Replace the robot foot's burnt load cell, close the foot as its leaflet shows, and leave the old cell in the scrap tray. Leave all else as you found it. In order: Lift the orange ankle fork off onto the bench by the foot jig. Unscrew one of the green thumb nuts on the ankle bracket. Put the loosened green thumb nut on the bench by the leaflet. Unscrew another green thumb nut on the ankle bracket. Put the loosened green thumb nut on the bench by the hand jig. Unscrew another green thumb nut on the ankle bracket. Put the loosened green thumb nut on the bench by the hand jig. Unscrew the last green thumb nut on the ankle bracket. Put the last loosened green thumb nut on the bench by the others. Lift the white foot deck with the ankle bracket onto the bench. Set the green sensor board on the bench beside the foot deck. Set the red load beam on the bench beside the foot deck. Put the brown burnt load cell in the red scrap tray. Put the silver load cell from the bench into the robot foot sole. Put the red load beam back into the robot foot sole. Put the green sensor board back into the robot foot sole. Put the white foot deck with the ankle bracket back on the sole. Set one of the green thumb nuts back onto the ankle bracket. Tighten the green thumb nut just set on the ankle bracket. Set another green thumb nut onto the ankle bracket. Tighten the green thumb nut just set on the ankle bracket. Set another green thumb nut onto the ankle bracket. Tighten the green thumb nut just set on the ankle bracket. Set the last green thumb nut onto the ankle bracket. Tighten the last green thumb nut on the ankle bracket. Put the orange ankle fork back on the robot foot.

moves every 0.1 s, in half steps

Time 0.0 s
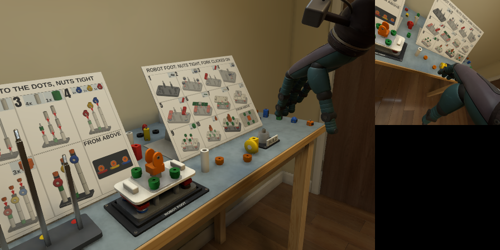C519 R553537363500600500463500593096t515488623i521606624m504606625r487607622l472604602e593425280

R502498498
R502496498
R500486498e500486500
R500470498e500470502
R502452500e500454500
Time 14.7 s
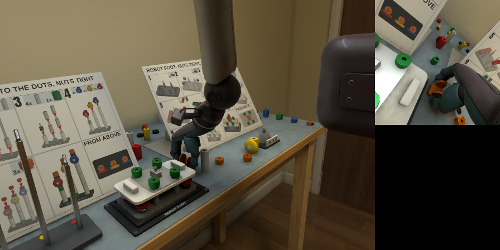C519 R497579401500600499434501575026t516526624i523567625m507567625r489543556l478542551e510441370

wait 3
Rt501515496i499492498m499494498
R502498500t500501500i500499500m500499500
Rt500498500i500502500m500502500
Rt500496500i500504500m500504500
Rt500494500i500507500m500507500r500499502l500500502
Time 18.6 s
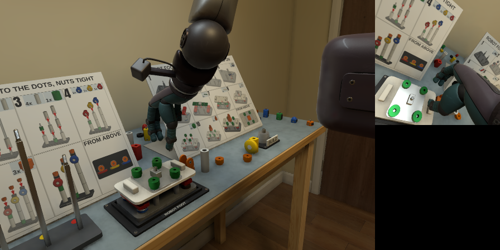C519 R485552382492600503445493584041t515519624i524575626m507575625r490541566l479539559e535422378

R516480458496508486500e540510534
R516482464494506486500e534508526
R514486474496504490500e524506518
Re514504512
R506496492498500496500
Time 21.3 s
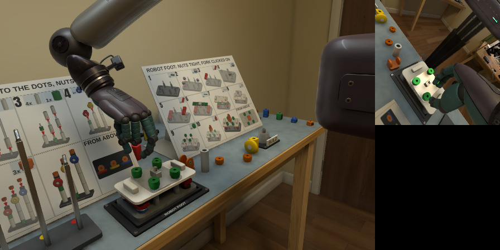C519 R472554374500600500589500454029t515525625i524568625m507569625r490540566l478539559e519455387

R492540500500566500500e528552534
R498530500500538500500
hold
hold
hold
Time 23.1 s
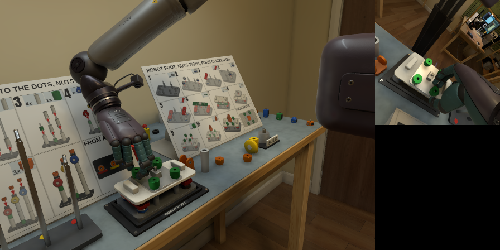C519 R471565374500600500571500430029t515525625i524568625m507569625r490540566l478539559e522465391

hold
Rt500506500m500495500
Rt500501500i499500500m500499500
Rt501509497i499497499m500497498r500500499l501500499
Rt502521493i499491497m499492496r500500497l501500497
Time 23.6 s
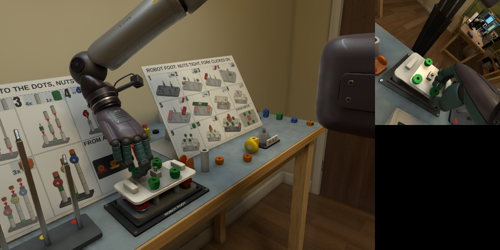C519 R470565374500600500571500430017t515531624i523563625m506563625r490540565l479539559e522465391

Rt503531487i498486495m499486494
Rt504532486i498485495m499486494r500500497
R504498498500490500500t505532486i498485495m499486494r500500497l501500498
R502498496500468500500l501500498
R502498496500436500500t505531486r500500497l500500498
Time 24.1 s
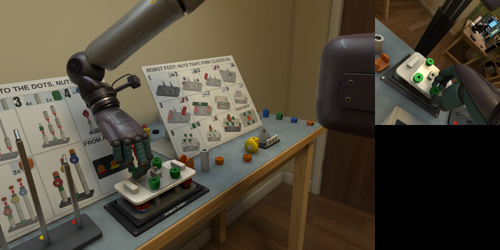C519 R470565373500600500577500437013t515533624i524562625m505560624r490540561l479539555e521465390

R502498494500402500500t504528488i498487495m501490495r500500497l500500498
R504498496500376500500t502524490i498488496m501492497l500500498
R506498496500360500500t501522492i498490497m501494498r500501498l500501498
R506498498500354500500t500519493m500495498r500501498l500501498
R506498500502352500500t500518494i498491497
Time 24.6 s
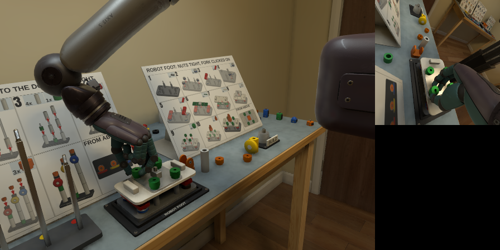C519 R470565373499600499598501518014t517532624i524562625m506560624r490541557l479540552e513461382

R506498500502352500500t499516494i498492497m500496498r499501499l500501499
R506498502502352500500t499515495
R504498502502352500500t499516495r499501499l500501499
R504498502502352500500t500521493i499490497m500493498r500502499
R504498502502352500500t502526490i499488496m499491497
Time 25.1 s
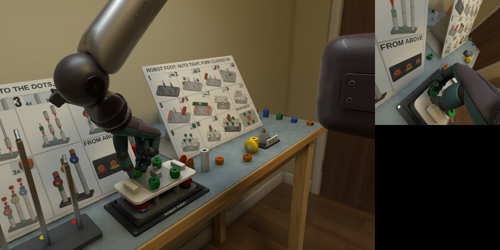C519 R471565374499600500535501594014t515532624i523562625m506560624r490542556l478542551e513449379

R504498502502352500500t502527489m499491496
R504498502502352500500t502527490i498488496e552444519
R504498502502352500500t502525491m500492497
R502498502502354500500t502524491i499489497m500493497e574462541
R502498502500354500500t502523492i499491497m500494498
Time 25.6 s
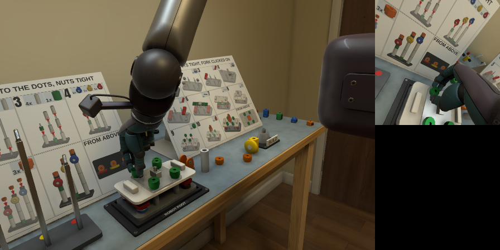C519 R471565374500600500439500579014t515531624i523561625m506559624r490543556l478542551e523438382

R502498502500352502500t501521493i499492497m500495498
R502498500500352502500t501518494i499493498m500497499e607508571
R502498500502352502500t501516495i499495498
R502498500502352502500t501515495m500498499
R502500502502352502500t501515496
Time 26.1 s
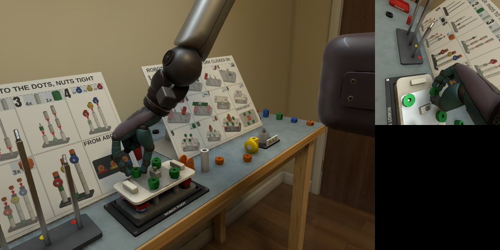C519 R470564374500600499401500488015t514530624i523561624m506560624r490543556l478542551e543439395

R502500502502352502500t501516495e571596563
R502498502500354502500t502521493i499493498m500496498
R500498502500354502500t502522492i499491498m500494498
R500498500498354500500t502524491i499490497m500493497
R500498498498352500500t502524491i499489496
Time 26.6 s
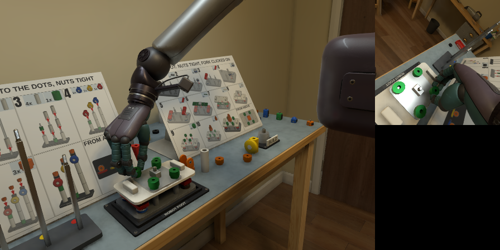C519 R470564374499600501458500409014t515532624i524562625m506560624r490543556l478542551e549456403

R502500498498360500500t502522492
R504498498500374500500t502521493i498490497m500494498
R506498498500404498500
R506498498500442498500
Rt501519494i499490497m500494498
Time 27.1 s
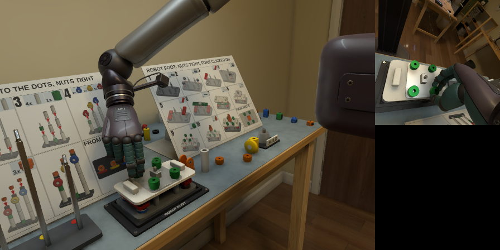C519 R470564374499600500527500404014t515532624i523562625m506560625r490543556l478542551e534465399

Rt501517494i499491497m500495498
Rt501515495i499492497m500496498
Rt501514496i499493498
Rt501510497i499495498m500497499
R504498500500504500500t500504499i500498500m500499500
R504496500500512500500t500499500i500501500m500501500
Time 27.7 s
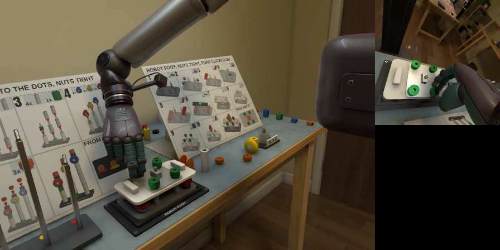C519 R470564374500600500529500404016t514531624i524562625m506561625r490543556l478542551e533465398

R502492500500534500500t500497500i500503500m500503500
R502488500500562500500t500496500i500505500m500505500
R502488500500596500500t501495500i500506500m500507500r500498504l500499504
R502492498498626500500i500504500m500505500r500499504l500499503
R502494500498644502500t501498500r500498507l501498506
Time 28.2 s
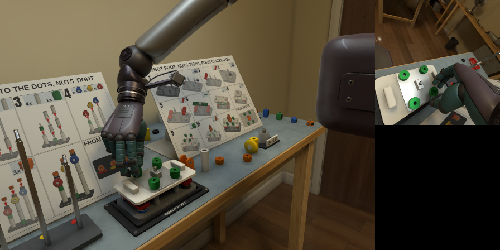C519 R470563373500600500474501404029t515525624i524568625m506568625r490541559l478541554e543460402

R502496500498654502500l500500503
R504496500498656502500r500500504l500500503
R502496498498658502500r500500502l500500502
R502496500498658502500r500500502
R502496502500658502500e407406421
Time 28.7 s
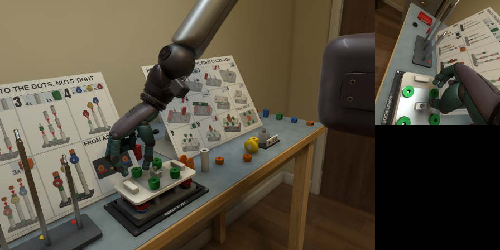C519 R470563373500600498403500478029t515525624i524569625m506569625r490541565l478540558e549443399

R504496504502658500500r500500502l501500501
R506498506504658500500e373448401
R508498508504658498500
R510498506504656498500l500499501e389496413
R510496504504656496500e403512425
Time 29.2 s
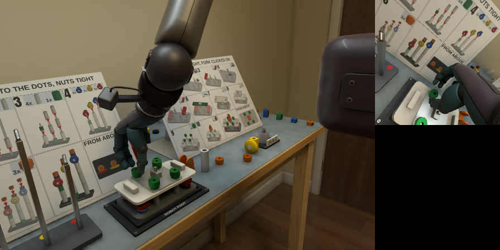C519 R470563374498600498435500576029t515525624i524569625m506569625r490541566l479539559e526433381

R508498498502656496500e417530443
R508500496500656496500e428544459
R508500492498656496500e440556475
R506500492498656496500e452564487
R506500490498658496500e462572500
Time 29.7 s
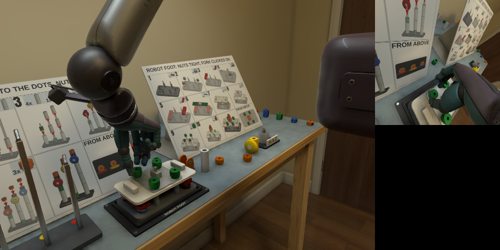C519 R470563375498600500537501593029t515525624i524569625m506569625r490541566l479539560e513441374

R504498492498658498500
R502498492498656498500
R502498494498656498500
R500500494496656498500
R500502496496656500500
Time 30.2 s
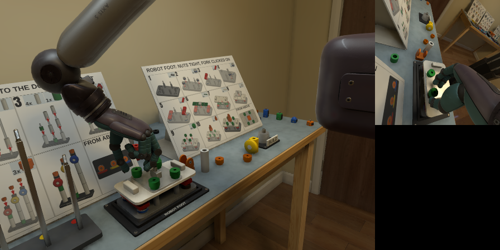C519 R471563374499600501599501510029t515525624i524569625m506568625r490541566l479539560e510454378

R500504498498654500500
R502506498498642500500e551544563
R500508500498622500500e561548567
R500506500498582500500e551540553
hold
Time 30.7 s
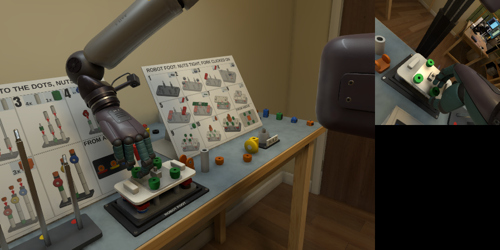C519 R471564374500600500574500433029t515525624i524568625m506568625r490541566l479539560e520463389

R500500498498518500500
hold
hold
R502498500
Rt500505500i500496500m500496500
hold
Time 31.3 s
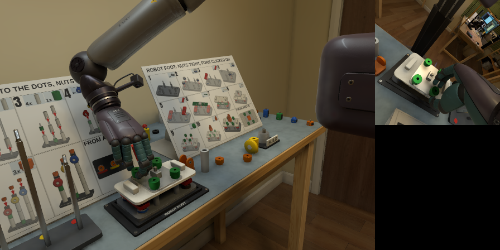C519 R470564373500600500571500429028t515525624i524568625m506568625r490541566l479539560e521464391

Rt500505500i500496500
Rt500505500i500496500m500496500
Rt500501500i500498500m500499500
R504498500t501508498i500497499m500497499r500500499l500500499
Rt502518494i499493498m500494497r500500497l501500497
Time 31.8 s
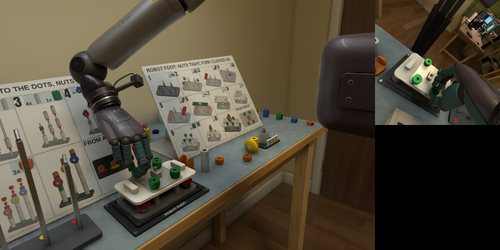C519 R470564374500600500571500429017t515531624i524562625m506563625r490541566l478539559e522464391

Rt501515495i499495498m500495498
R504498498500488500500t501515495i499494498m500494498r500500497l501501497
R502498496500468500500t501518493i499493497m500493497r500500497l501501497
R502498496500436502500t502521492i499491497m500491496r500500497
R502498494500402502500t502524490i498490497m500490496r500500497l500500498
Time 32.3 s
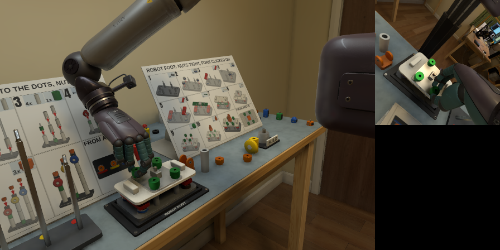C519 R470564374499600500584500446014t516533624i524561624m506562624r490541561l479540555e519464389

R504498494500376500500t502527488i498488496m500489495r500500497l500500498
R506498496502360500500t503530486i497487495m499487494l500500498
R506498496502354500500i498486495r500501497l500501498
R508496498502352500500t502529487
R508496498502352498500t501528487i498487495m500489495l500501499
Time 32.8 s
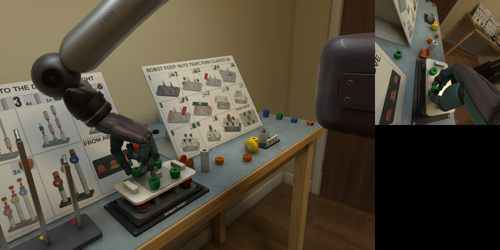C519 R470564373499600500593502537013t517533624i524561624m505561624r490541557l479541552e512458381

R508498500502352498500t501527488r499501499l500501499
R506498502502350498500t500525489i498489496m500490496
R506498502502350500500t500524490m500491496
R506496504502352500500t500523490i498490496r500501499
R506498504502352500500t501523491i498491497
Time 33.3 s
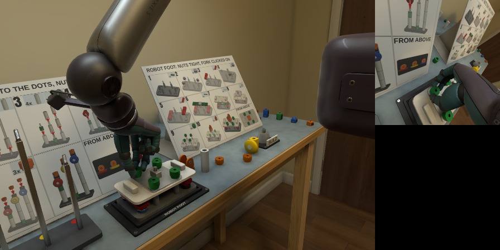C519 R471564373499600500516500599014t515533623i524561624m505561624r490542556l478541551e514446378

R506498504502352500500m500492497r500501499
R506496504502352500500t502525490m500491496e562450527
R504496504500352500500
R504498502500352500500e587474553
R504498502502352500500
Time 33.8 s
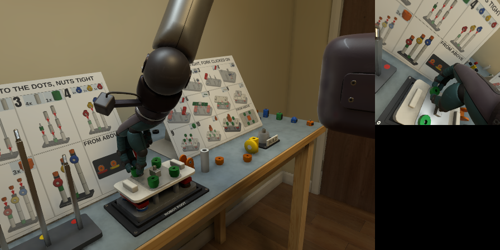C519 R470564374500600499424501566014t515532623i523561624m505561624r490543556l478541551e526436383

R504498500502350502500
R502498500502350502500
R502498500502350502500
R502498502502352502500e603582579
R502498504502352502500
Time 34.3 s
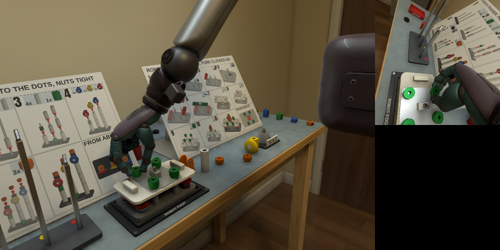C519 R470564374501600499405500469013t515532624i523560624m505561624r490543556l478541551e547442397

R500498504502352502500
R500498502500352502500
R500498500500352502500
R500498498498352502500
R502498498498360500500
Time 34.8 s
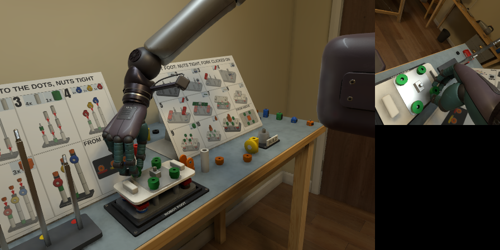C519 R470564374499600500477500403014t516533624i523561624m505561624r490543556l478541551e547460403

R504498498500374500500t501525490i498490497
R504498498500404498500
R504498498500440498500
hold
hold
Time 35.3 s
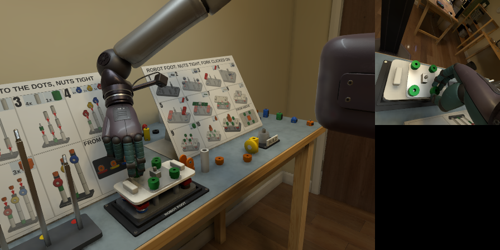C519 R470564374500600500528500404013t515533623i523561625m505561624r490543556l478541551e534466399

Rt501523490m501491496
Rt501520493i499492497m501493497
Rt500512496i499495498m501496498
R504498498500504500500t500504499i500498499m499498499
R504496498500512502500t500499500i500501500m499500500
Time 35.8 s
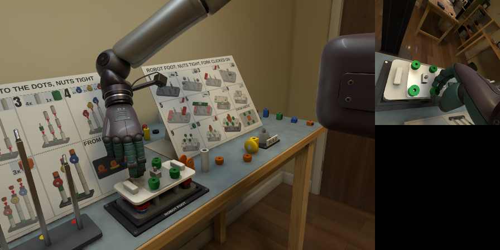C519 R471564374500600500528500404015t514532624i524561624m506562624r490543556l478541551e533466398

R504490498500534502500t501497500i500503500m499502500
R502486500500560500500t501496500i500505500m500505500
R502488500500596500500m500504500
R502492500500624500500m500501500
R504496500500644502500t500498500m500501500r500499502l501498502
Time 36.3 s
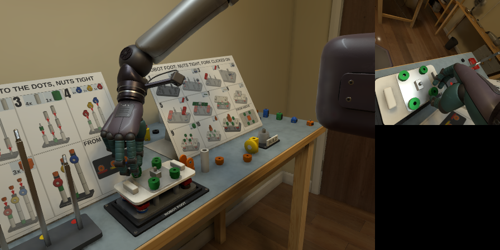C519 R470563373500600501473501404024t515527624i524566624m505566624r490543556l478541551e544460402

R504496500498652502500i500502501m501501501r500498506l500498505
R504496500498656502500t500498501m501502501r500499504l500499504
R502498500498658502500r500499503l500499503
R502498500498658502500r500498503l500500502
R502498500500658502500r500498504e405404419
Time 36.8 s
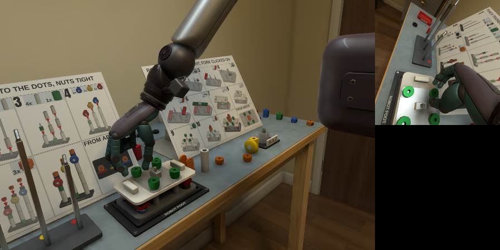C519 R470563373500600498402500478028t515525625i524568625m506568625r490540562l478539556e549443399

R504496504502656502500l501500502
R508498508504656500500r500500502l501500502
R510498508504656498500e375470401
R510498506504658496500r500501501l500500502e385492409
R510498504502658496500r500501501e401512423
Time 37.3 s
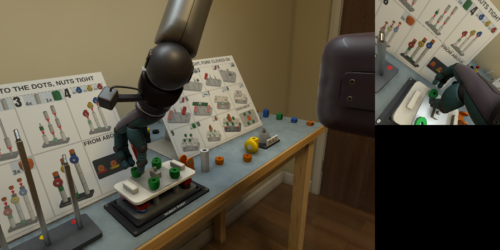C519 R470562374498600499435500576028t515525625i524568625m506568625r490540565l479539559e526433381

R510500498502656496500e415530439
R508500494500656496500e430544459
R506500492500656496500e442556475
R506500492498656496500
R504500492498656496500
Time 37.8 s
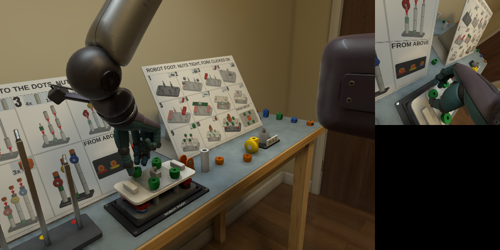C519 R471562375498600500538500593028t514525625i524568625m506568625r490540566l478539559e513441373

R504500492498656498500
R502500492498656498500
R502500492498656498500
R502500496496656500500
R500500496496656500500
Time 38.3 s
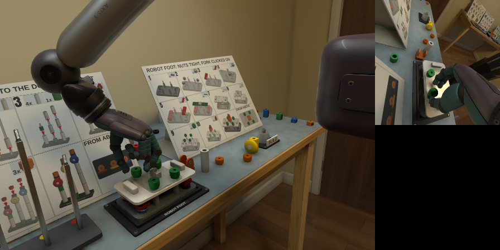C519 R471563374499600501600501510028t515525625i524568625m506568625r490540566l478539559e510454377

R500502498498654500500
R500508498498642500500e551548565
R500510500498622500500e561550569
R500508500498582500500e553542555
Ri500502500e532526530
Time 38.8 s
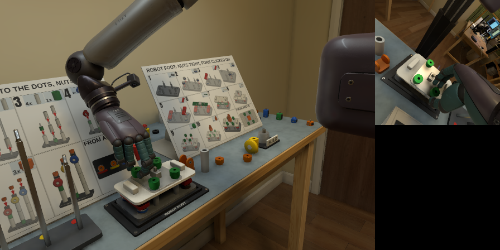C519 R471564373500600501574500433028t515525625i524568625m506568625r490540566l478539559e520463389

R500500500498518502500
hold
hold
hold
Rt500506499i500496500m500496500
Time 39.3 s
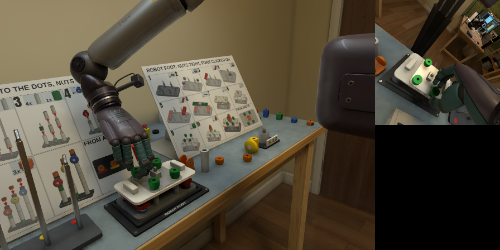C519 R471564373500600500571500429028t515525625i524569625m506568625r490540566l478539559e522464391

hold
Rt500506500i500496500m500496500
Ri500496500m500496500
Rt500499500i500498500m500499500
Rt501507498i500497499m500497499r500500499l501500499
Rt502517494i499493498m500493497r500500497l501500497
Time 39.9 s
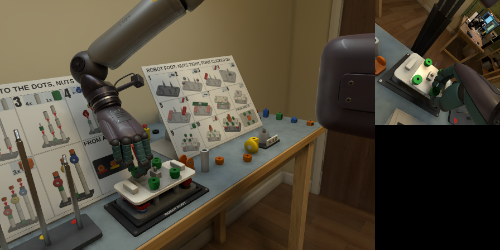C519 R471564373499600500571500429018t515530624i524563625m506563625r490540566l479539559e522464391

Rt502515495i499495498m500495497
R502498498500488500500t502515495i499494498m500495497r500500497
R502498496500468500500t502518494i499492497m499493497r500500497l501500498
R502498494500436500500t503521493i499490497m499491497l501500498
R504496494500402500500t502524490i498489496m499490496r500500497l500500498
